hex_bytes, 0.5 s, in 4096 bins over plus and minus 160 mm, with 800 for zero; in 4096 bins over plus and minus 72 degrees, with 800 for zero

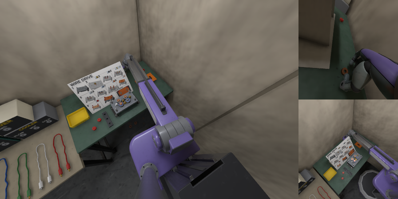R -299 809 779, 0 100 0, -99 0 -11, 15, tips 17 24 104, 17 72 105, 6 36 86, -9 31 78, -18 32 70. Base. Camera 826, 0 86 50, 100 0 0

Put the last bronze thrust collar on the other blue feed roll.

7F27EE8A5800800800D7E800800800800800800800800800800800800800800800800800800
